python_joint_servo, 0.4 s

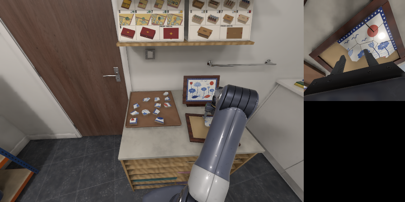R joints 35 51 60 0 68 -5, 526 -324 886, 0 -1 -100, -50 -87 1, 59. Torso joints 455. Base. Camera 26 144 1492, 77 -7 -63, -10 -100 0
arm.servo_j([0.606, 0.896, 1.052, -0.008, 1.193, -0.083])
arm.gripper.move(0.059)
torso.move(0.455)
base.move(0.000, 0.000, 0.000)

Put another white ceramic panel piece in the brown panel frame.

arm.servo_j([0.606, 0.892, 1.048, -0.008, 1.202, -0.083])
